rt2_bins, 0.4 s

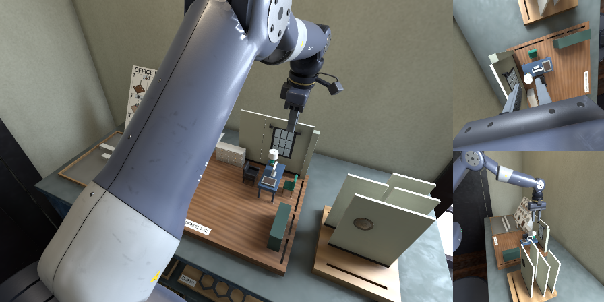R 661 -122 279, 0 0 -100, -100 4 0, 30. Base. Camera 62 -156 660, 71 28 -65, 37 -93 1

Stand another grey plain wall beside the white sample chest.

0 96 68 130 129 128 128 185 128 128 128
